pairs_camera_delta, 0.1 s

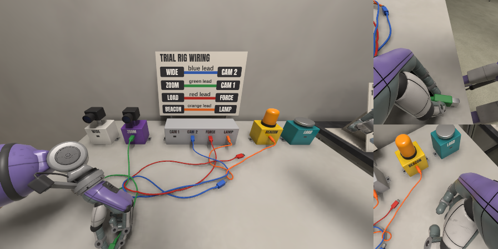R 346 15 261, -66 61 44, 62 11 78, 10, tips 17 29 106, 18 65 108, 6 43 74, -10 40 66. L -168 272 279, 2 99 -16, -96 -2 -27, 2, tips 15 -34 124, 16 -59 125, 6 -43 73, -10 -40 65. Base. Camera 393, 0 -85 -52

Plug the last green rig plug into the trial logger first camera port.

R: position x=+0 y=+0 z=+0 grip=-1 thumb thumb_x=+0 thumb_y=+0 thumb_z=-1 index index_x=+0 index_y=+0 index_z=-1 middle middle_x=+0 middle_y=+0 middle_z=+0 ring ring_x=+0 ring_y=+0 ring_z=+0 | L: position x=-1 y=+2 z=+0 rotation rx=+0.0 ry=-0.1 rz=+0.2 grip=-2 thumb thumb_x=+2 thumb_y=-14 thumb_z=-5 index index_x=+2 index_y=+13 index_z=-5 middle middle_x=+0 middle_y=+0 middle_z=-3 ring ring_x=+0 ring_y=+0 ring_z=-3 | base forward=+0 left=+0 turn_left=+0.0
